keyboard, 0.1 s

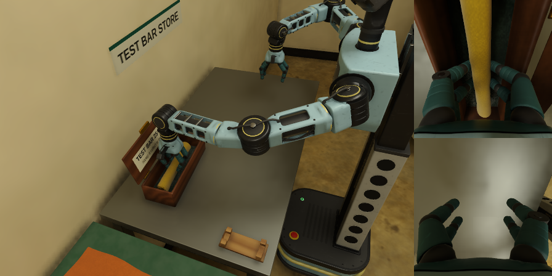R 267 728 1257, 0 100 0, 92 0 -39, 79, tips 19 -48 131, 19 48 131, -19 48 131, -19 -48 131. L -174 799 778, 0 100 0, -94 0 35, 21, tips 19 15 130, 19 -22 132, -19 -21 132, -19 17 131. Base. Camera 849, -4 66 75, 100 7 0

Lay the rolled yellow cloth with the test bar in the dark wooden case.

L> x15
